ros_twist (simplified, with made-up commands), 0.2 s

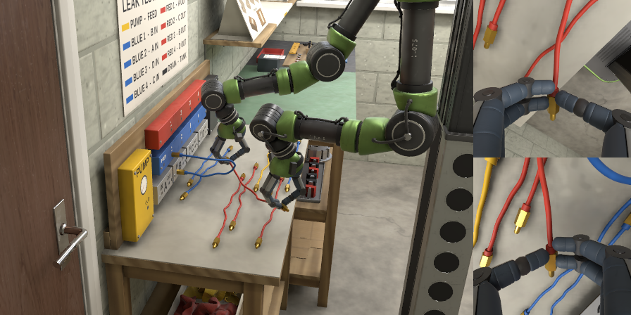R 526 -134 908, 7 4 -100, 83 56 8, 4, tips 0 -12 126, 12 9 131, -12 10 130. L 322 150 928, 7 16 -98, -84 -53 -15, 3, tips 0 12 127, 12 -6 130, -12 -10 132. Base. Camera 184 1411 1614, 18 -90 -40, -98 -21 2

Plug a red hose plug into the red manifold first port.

right_twist: {linear: {x: 0.011, y: 0.013, z: 0.137}, angular: {x: 0.11, y: -0.22, z: 0.79}}
right_gripper: {position: 0.000}
right_thumb: {thumb_x: 0.000, thumb_y: 0.000, thumb_z: 0.000}
right_index: {index_x: 0.000, index_y: 0.000, index_z: 0.000}
right_middle: {middle_x: 0.000, middle_y: 0.000, middle_z: 0.000}
left_twist: {linear: {x: 0.099, y: -0.018, z: 0.069}, angular: {x: 0.07, y: -0.42, z: -0.76}}
left_gripper: {position: 0.000}
left_thumb: {thumb_x: 0.000, thumb_y: 0.000, thumb_z: 0.000}
left_index: {index_x: 0.000, index_y: 0.000, index_z: 0.000}
left_middle: {middle_x: 0.000, middle_y: 0.000, middle_z: 0.000}
cmd_vel: {linear: {x: 0.000, y: 0.000}, angular: {z: 0.00}}
